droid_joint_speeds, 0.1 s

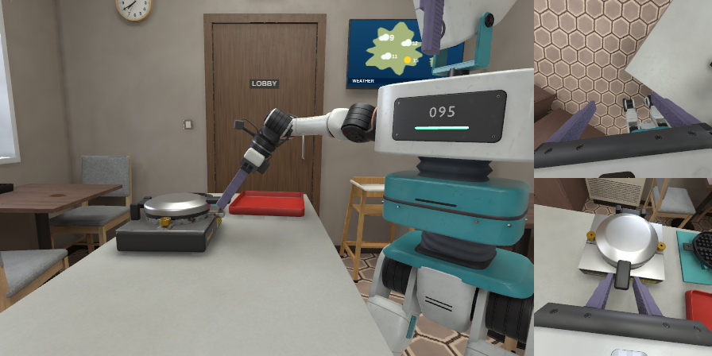R joints 125 94 -125 139 -126 91 -92, 383 -450 103, 42 -39 -82, -68 -73 0, 46. L joints 130 22 -95 62 -60 115 -134, 475 157 387, 0 0 -100, 0 -100 0, 128. Torso joints 334. Base. Camera 829 217 290, -67 -73 -15, -74 67 1

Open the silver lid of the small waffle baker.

[0.00, -0.02, 0.01, 0.01, 0.02, 0.00, -0.01, 0.66, 0.00, 0.00, 0.00, 0.00, 0.00, 0.00, 0.00, 0.00, 0.000, 0.000, 0.000, 0.00]
